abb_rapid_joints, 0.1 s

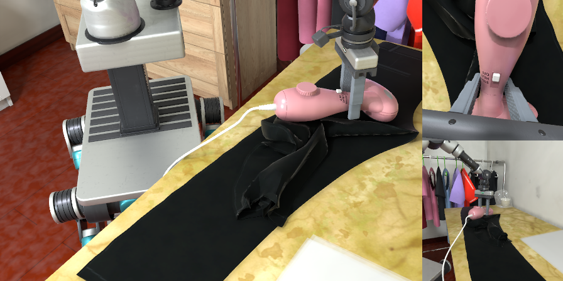R joints -67 56 -14 73 14 54 140, 338 524 56, 0 -1 -100, -100 -1 0, 47. Torso joints 155. Camera 1242 161 762, -77 3 -63, 12 99 -10
MoveAbsJ [-66.9,55.6,-13.9,72.8,13.9,53.7,140.1], vmax, fine, tool0;
g_MoveTo 46.6;
Set_torso [155.0];

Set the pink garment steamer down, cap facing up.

MoveAbsJ [-66.8,55.5,-13.7,72.7,14.1,53.6,139.9], vmax, fine, tool0;
g_MoveTo 36.7;
